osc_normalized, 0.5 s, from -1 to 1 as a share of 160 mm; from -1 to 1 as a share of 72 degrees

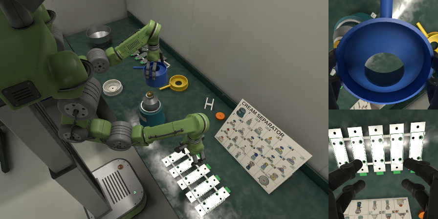R 404 -407 1022, 0 0 -100, 6 100 0, 60, tips 18 -38 147, 18 38 147, -18 38 147, -18 -38 147. L 533 104 1122, 0 0 -100, 81 59 0, 124, tips 18 72 146, 18 -68 147, -18 -68 147, -18 71 146. Base. Camera 58 -735 1919, 34 54 -77, 83 -55 -2

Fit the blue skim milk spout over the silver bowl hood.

[-0.144, -0.222, -0.052, 0.003, 0.004, -0.069, 0.05, 0.000, 0.000, 0.000, 0.000, 0.000, 0.000, 0.000, 0.000, 0.000, 0.000, 0.000, 0.000, -0.196, -0.174, 0.003, 0.001, -0.003, -0.045, -0.74, 0.000, 0.000, 0.000, 0.000, 0.000, 0.000, 0.000, 0.000, 0.000, 0.000, 0.000, 0.000, 0.000, 0.000, 0.000]
